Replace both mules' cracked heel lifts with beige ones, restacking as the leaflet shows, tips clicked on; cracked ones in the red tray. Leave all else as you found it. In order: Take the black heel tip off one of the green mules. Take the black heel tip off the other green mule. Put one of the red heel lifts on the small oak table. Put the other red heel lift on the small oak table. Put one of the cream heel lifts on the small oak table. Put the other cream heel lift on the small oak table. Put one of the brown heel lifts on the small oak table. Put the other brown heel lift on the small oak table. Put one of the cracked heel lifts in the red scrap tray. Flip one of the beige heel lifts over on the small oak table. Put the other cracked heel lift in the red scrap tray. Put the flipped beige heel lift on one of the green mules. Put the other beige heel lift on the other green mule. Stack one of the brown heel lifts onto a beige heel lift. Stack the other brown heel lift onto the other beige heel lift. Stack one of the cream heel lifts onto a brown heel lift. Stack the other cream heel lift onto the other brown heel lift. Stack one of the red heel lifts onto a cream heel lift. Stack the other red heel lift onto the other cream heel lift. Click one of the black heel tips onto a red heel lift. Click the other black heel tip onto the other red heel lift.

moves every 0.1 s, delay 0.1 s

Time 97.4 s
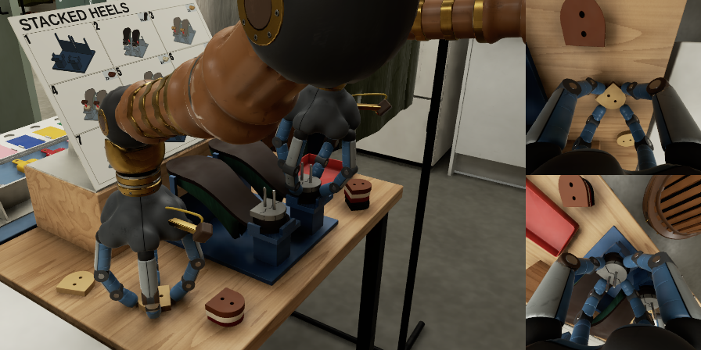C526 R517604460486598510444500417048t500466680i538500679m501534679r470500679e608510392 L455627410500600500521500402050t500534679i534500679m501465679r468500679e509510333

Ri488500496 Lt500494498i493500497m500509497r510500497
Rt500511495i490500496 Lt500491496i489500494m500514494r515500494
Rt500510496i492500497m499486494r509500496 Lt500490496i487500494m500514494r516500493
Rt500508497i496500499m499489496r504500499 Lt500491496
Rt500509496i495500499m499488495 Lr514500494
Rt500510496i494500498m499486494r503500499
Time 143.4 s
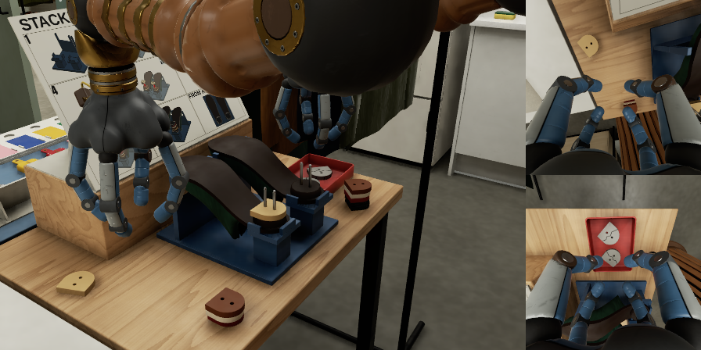C526 R524600506500600500518500402059t500461679i540500678m500540679r461500678e582514420 L448594415501600500504500600062t500541679i541500679m500459679r460500679e510510332

L461516498501486501500
L466515499501487502500
L474515501500491502500
L482516503500495501500
L488517505
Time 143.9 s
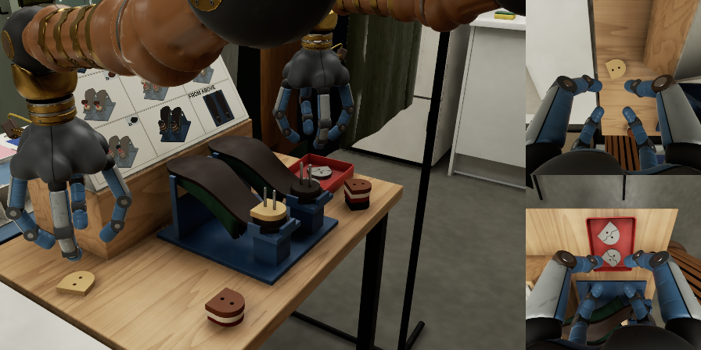C526 R523600506500600500518500402059t500461679i540500678m500540679r461500678e582514420 L428604414501600500479501598062t500541679i541500679m500459679r460500679e498505343

L492518507501499501500
L494518507
L496517506
L497513505
L499507503
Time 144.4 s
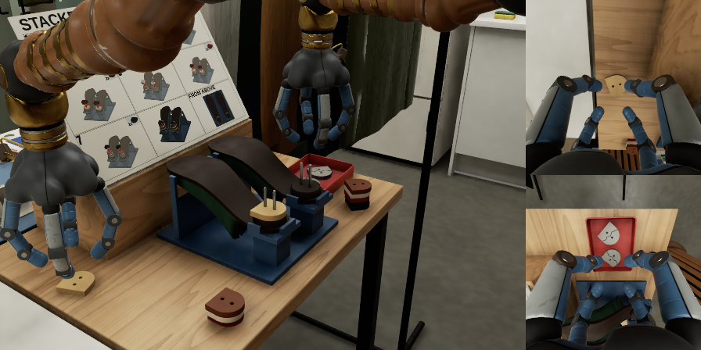C526 R524600506500600500518500402059t500461679i540500678m500540679r461500678e582514420 L423615418501600500477500597062t500541679i541500679m500459679r460500679e489499352

L500502500
hold
hold
hold
hold
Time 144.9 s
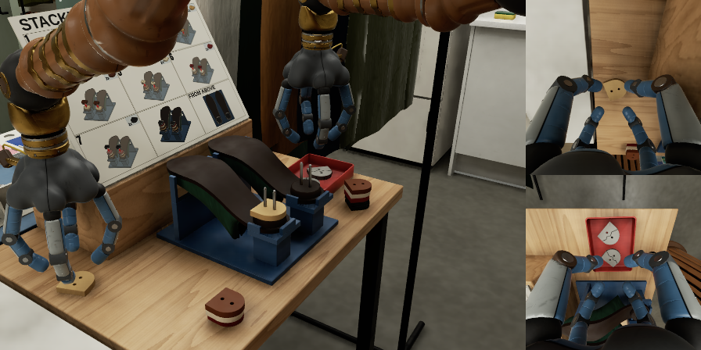C526 R524600506500600500518500402059t500461679i540500678m500540679r461500678e582514420 L422617419500600500477500597062t500541679i541500679m500459679r460500679e487497353

hold
hold
Le501497508
hold
hold
L501501499e498495508
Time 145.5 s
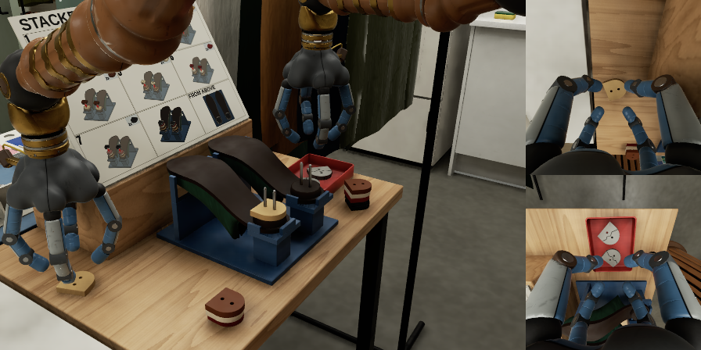C526 R524600506500600500518500402059t500461679i540500678m500540679r461500678e582514420 L422617420500600500477500597062t500541679i541500679m500459679r460500679e488497355

L501504499
L502507500
L501510499
L501510499
L502510499
